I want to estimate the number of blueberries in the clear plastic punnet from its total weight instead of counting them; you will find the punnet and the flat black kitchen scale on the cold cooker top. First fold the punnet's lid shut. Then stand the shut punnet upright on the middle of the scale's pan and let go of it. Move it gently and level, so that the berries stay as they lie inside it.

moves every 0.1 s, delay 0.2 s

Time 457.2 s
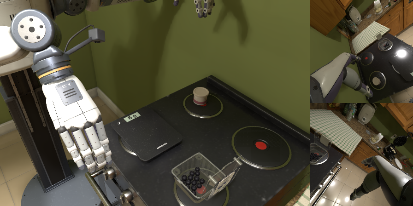C539 R468600342500600499561500421096t515488623i521606624m504606625r487607622l472604602e373569342 L525575461500600501439499579096t515512623i521394624m504394625r487393622l472396602e495584538

hold
Lt500501499i500498499
Lt500508497i500491496m500495498r500498499
Lt499515492i500484491m500490494r500492495l499495497
Lt502520487i500479485m500482487r500485490l499489492
Lt500516488i500483488m500482486r500483488l498482484
Lt499510490i500490490m500487490l499487488
Lt499506494m500493495r500492494
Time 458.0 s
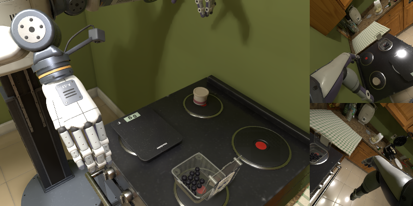C539 R468600342500600499561500421096t515488623i521606624m504606625r487607622l472604602e373569342 L525575461500600501439499579096t515526616i521380618m504384619r487385617l471391599e495584538

Lt500502497i500498497m500497498r500494495l499496495
hold
hold
Le502504497
hold
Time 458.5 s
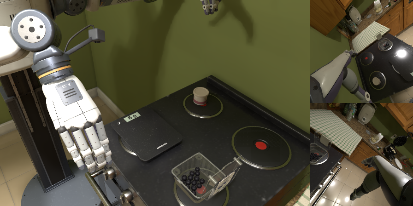C539 R468600342500600499561500421096t515488623i521606624m504606625r487607622l472604602e373569342 L525575461500600501439499579096t515536606i521370607m504370608r487370605l470377585e495584538

Le503506495
Le503506495
Le504508493
Le504508493
Le504509493
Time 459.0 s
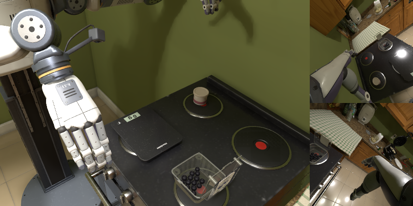C539 R468600342500600499561500421096t515488623i521606624m504606625r487607622l472604602e373569342 L525575461500600501439499579096t515537606i521370607m504370608r487369604l469376585e496586537

Le505507490
L500501498t500495505i500505505m500505505r500505505l502505505
L500504493499500499500
L501510486497500498500i500506505m500506505r500506505
L502518475495500496500t500497503i500504503m500504503r500504503
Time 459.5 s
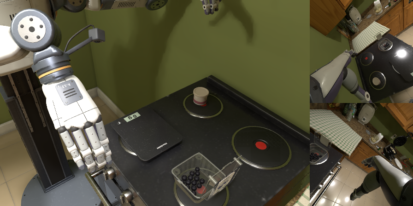C539 R468600342500600499561500421096t515488623i521606624m504606625r487607622l472604602e373569342 L525575461500600501439499579096t515536607i521371608m504370609r487370605l470378587e498589533

L504525466493500495500i500503502r500503502
L505530458492500494500t500497502m500501500
L506532454491500493500t500494503i500506503m500504501e500520492
L505532452491500493500t500499500i500501500m500501500e501518491
L504530449491501493500t500501499i500499499
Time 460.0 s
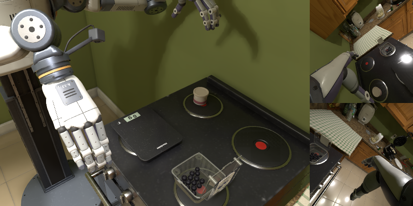C539 R468600342500600499561500421096t515488623i521606624m504606625r487607622l472604602e373569342 L526584448506600492439510579096t515530613i521378614m504377615r487377611l472384593e497595531

L502527448492501494500t500502499e507504485
L502525448494500496500m500499500e511517469
L502523447498499500500e514529448
L502521445503500503500e514530435
L503518445505500504500
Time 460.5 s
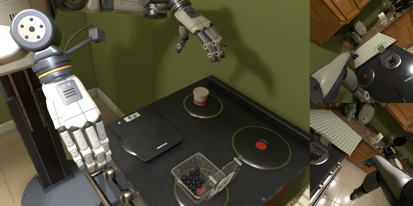C539 R468600342500600499561500421096t515488623i521606624m504606625r487607622l472604602e373569342 L528599423516597480441525577096t515528614i521379614m504378615r487377611l472384593e500600524

L503518444506500504500
L503516444506500503500e501514432
L502516444506500504500
L504517444506500505500
L507519445507500505500
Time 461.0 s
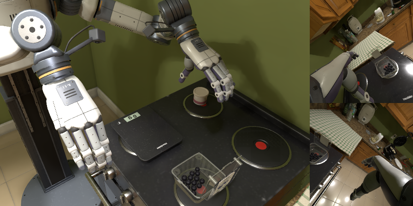C539 R468600342500600499561500421096t515488623i521606624m504606625r487607622l472604602e373569342 L529608396509599488440515578096t515528614i521378614m504378615r487377611l472384593e505611490

L509521446505500504500
L511522449504500503500
L513522459503500502500
L514519471502499501500
L511515482501499501500
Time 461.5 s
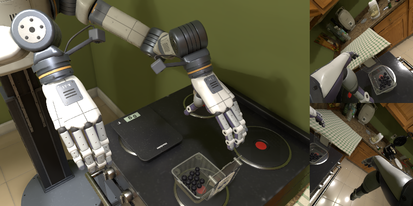C539 R468600342500600499561500421096t515488623i521606624m504606625r487607622l472604602e373569342 L532618368501600498440502580096t515528614i521378614m504378615r487377611l472384593e501609461

L508509490
L504505497
hold
hold
hold
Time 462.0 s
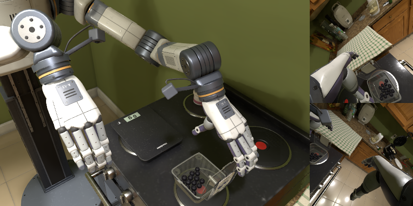C539 R468600342500600499561500421096t515488623i521606624m504606625r487607622l472604602e373569342 L536624359500600501439499579096t515528614i521378614m504378615r487377611l472384593e498607451

L500504500
L499510500
L497519502
L495525505
L490524511
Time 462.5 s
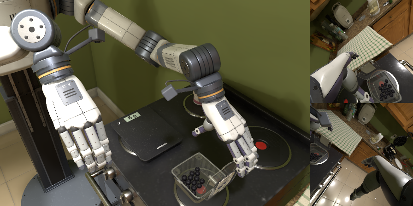C539 R468600342500600499561500421096t515488623i521606624m504606625r487607622l472604602e373569342 L536626359500600501439499579096t515528614i521378614m504378615r487377611l472384593e498608452

L486518516
L482508522
L480501526
L479499527
L480502526
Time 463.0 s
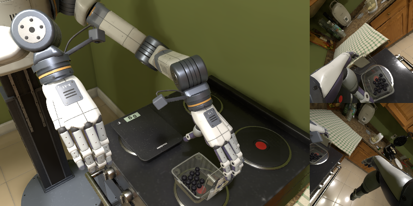C539 R468600342500600499561500421096t515488623i521606624m504606625r487607622l472604602e373569342 L531635365500600501439500579096t515528614i521378614m504378615r487377611l472384593e497616460

L481508525
L481512524e501509527
L483516523
L485518522
L486522519
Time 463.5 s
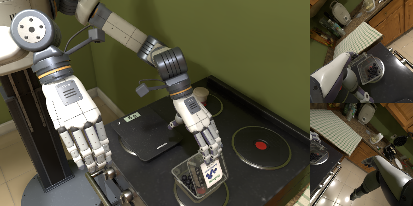C539 R468600342500600499561500421096t515488623i521606624m504606625r487607622l472604602e373569342 L521637378500600500439500579096t515528614i521378614m504378615r487377611l472384593e498622474

L488524516
L491524511
L494520507
L496516504
L497511503
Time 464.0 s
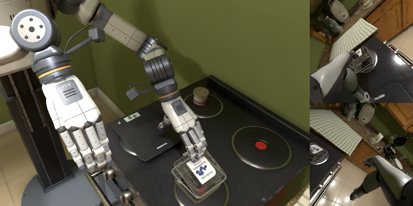C539 R468600342500600499561500421096t515488623i521606624m504606625r487607622l472604602e373569342 L514648387500600501439500579096t515528614i521378614m504378615r487377611l472384593e496626485

L499508502
L499507502
L500506501
hold
L501498500
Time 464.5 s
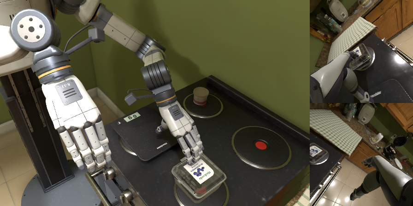C539 R468600342500600499561500421096t515488623i521606624m504606625r487607622l472604602e373569342 L513653389500600500439500579096t515528614i521378614m504376614r487377611l472384593e494628488

L500494500
L501490499
L501489498
L501492498
hold
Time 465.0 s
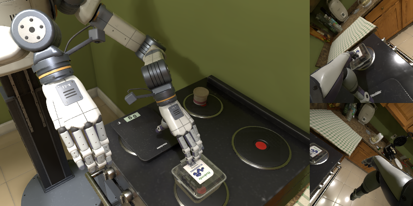C539 R468600342500600499561500421096t515488623i521606624m504606625r487607622l472604602e373569342 L513652389500600501439499579096t515528614i521378614m504378615r487377611l472384593e495628488

hold
hold
L503500495
L505500489
L510500479
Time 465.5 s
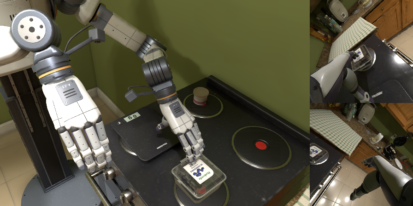C539 R468600342500600499561500421096t515488623i521606624m504606625r487607622l472604602e373569342 L513650388500600501439499579096t515528614i521378614m504378615r487377611l472384593e495627487

L513500471
L515500467
L515500466
L514499469
L513499472
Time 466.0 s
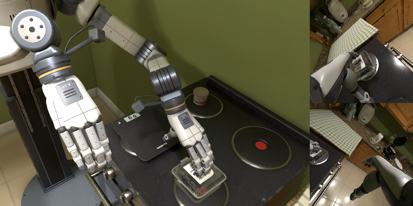C539 R468600342500600499561500421096t515488623i521606624m504606625r487607622l472604602e373569342 L519650376499600501439499579096t515528614i521378614m504378615r487377611l472384593e495626476

L511503478
L508508483
L505512490
L502512495
L501510500
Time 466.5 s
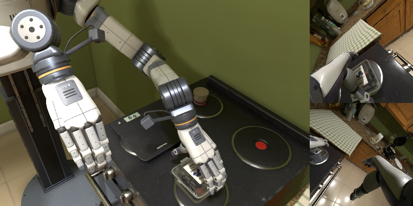C539 R468600342500600499561500421096t515488623i521606624m504606625r487607622l472604602e373569342 L524652364499600501439499579096t515528614i521378614m504378615r487377611l472384593e493624462

L500506500
hold
L500501500
hold
hold
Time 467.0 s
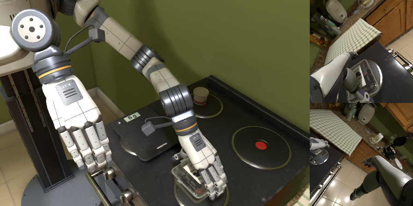C539 R468600342500600499561500421096t515488623i521606624m504606625r487607622l472604602e373569342 L525655363500600501439499579096t515528614i521378614m504378615r487377611l472384593e492625462

hold
L500501500
hold
L500502500
hold
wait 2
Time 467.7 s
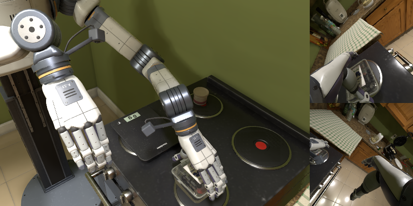C539 R468600342500600499561500421096t515488623i521606624m504606625r487607622l472604602e373569342 L525656363500600501439499579096t515528614i521378614m504378615r487377611l472384593e492625462

Lt500497502i500504503m500505504r500505504l500505505
Lt500495503
Li500504503m500505504r500505504l500505504
Lt500497502i500504503m500506503r500506504l500509506
Li500504503m500506503r500506504l500508505
Lt500498501i500504503m500505503r500506504
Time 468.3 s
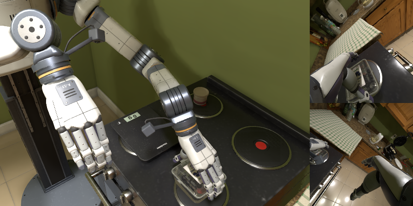C539 R468600342500600499561500421096t515488623i521606624m504606625r487607622l472604602e373569342 L525656363500600501439499579096t515524616i521382616m504382619r487382615l472390599e492625462

Lt500496502i500505503m500504503r500506503l500505502
Lt500496503i500505503m500504503r500507503l499505502
Lt500496502i500505503m500505502r500507502l499505502
Lt500494503i500505503m500506501r500505501l499506502
Lt500499500i500506503m500506501r500502500l500506501
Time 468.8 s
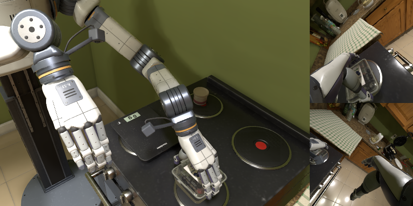C539 R468600342500600499561500421096t515488623i521606624m504606625r487607622l472604602e373569342 L525656363500600501439499579096t515520619i521389621m504390624r488391621l473405607e492625462

Li500502501m500499500r500499500l500504500
Lt500493502i500503501m500499500r500501500l499485494
Lt500489504i500503501m500499500
Lr500501500
Lt499493502i500505502m500502500r500502501l499496498
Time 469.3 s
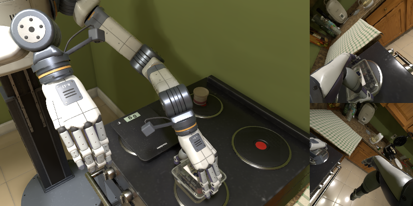C539 R468600342500600499561500421096t515488623i521606624m504606625r487607622l472604602e373569342 L525655363500600501439500579096t515519619i521392623m504394625r487394622l473412609e492625462

L500500499r500503501
L500498499t499495501
L500493500
L499487500
L498483503
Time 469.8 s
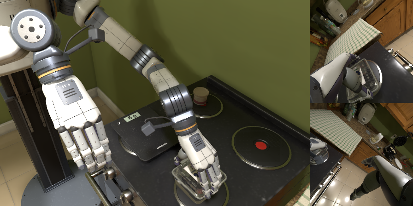C539 R468600342500600499561500421096t515488623i521606624m504606625r487607622l472604602e373569342 L525655363500600501439499579096t516516621i521390623m504393624r487393621l472400605e492625462

L495483507
L491485514e506497513
L485489521
L480495528
L477499532t498496501
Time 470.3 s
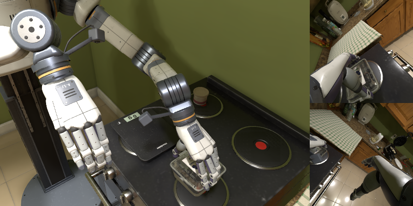C539 R468600342500600499561500421096t515488623i521606624m504606625r487607622l472604602e373569342 L523648366500600501439499579096t516516621i521391623m504393624r487394621l472400605e494623464

L476500534
L476501534
L477501534
L476501533
L475501534
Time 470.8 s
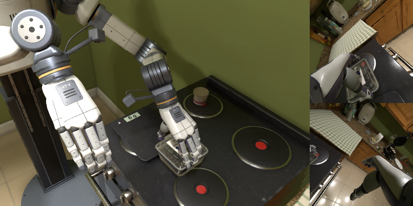C539 R468600342500600499561500421096t515488623i521606624m504606625r487607622l472604602e373569342 L512647381500600500439500579096t515517621i521391623m504393624r487394621l472400605e495627480

L475500533
L476499533
L477499533e500495530
L479500531e500493529
L481500528
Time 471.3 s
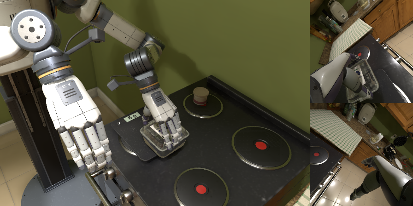C539 R468600342500600499561500421096t515488623i521606624m504606625r487607622l472604602e373569342 L500647398500600500439500579096t515517621i521391623m504393624r487394621l472400605e494628496

L484501522
L488503517
L491505511
L495506507
L497505503
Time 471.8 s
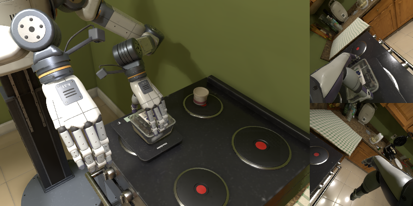C539 R468600342500600499561500421096t515488623i521606624m504606625r487607622l472604602e373569342 L491647411500600500439500579096t515517621i521391623m504393624r487394621l472400605e493626508

hold
hold
hold
L500502500
L500504500
L500505500
